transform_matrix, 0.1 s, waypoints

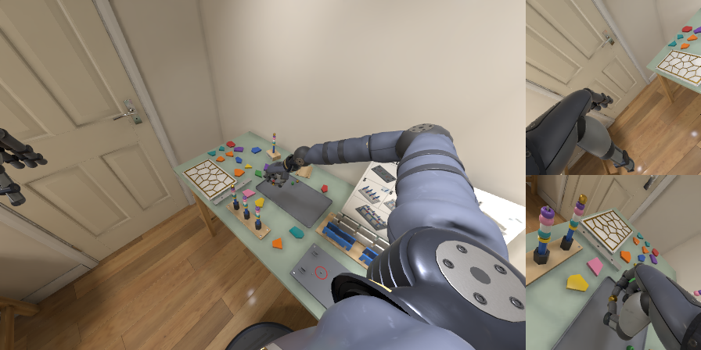R 561 -361 95, 0 0 -100, 90 43 0, 2, tips 18 34 106, 18 58 108, 7 44 65, -10 41 58, -22 41 52. L 549 216 439, 0 0 -100, -100 0 0, 96, tips 15 12 123, 21 -106 124, 4 -106 125, -13 -107 122, -28 -104 102. Base. Head -31 44. Camera 121 -42 668, 62 -37 -69, -51 -86 0
right matrix: -0.426 0.905 0.004 0.561 0.905 0.426 0.002 -0.361 0.000 0.005 -1.000 0.095; gripper: 0.002; thumb: 0.018 0.034 0.106; index: 0.018 0.058 0.108; middle: 0.007 0.044 0.065; ring: -0.010 0.041 0.058; little: -0.022 0.041 0.052
left matrix: 0.000 -1.000 -0.002 0.549 -1.000 0.000 0.000 0.216 0.000 0.002 -1.000 0.439; gripper: 0.096; thumb: 0.015 0.012 0.123; index: 0.021 -0.106 0.124; middle: 0.004 -0.106 0.125; ring: -0.013 -0.107 0.122; little: -0.028 -0.104 0.102
base: 0.000 0.000 0.000
head: -0.538 0.759

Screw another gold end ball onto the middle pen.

right matrix: -0.680 0.734 -0.001 0.553 0.734 0.680 0.003 -0.327 0.003 0.001 -1.000 0.116; gripper: 0.000; thumb: 0.018 0.036 0.105; index: 0.019 0.053 0.106; ring: -0.011 0.042 0.058; little: -0.021 0.041 0.052
left matrix: 0.001 -1.000 -0.001 0.549 -1.000 -0.001 0.000 0.217 0.000 0.001 -1.000 0.439
head: -0.535 0.760
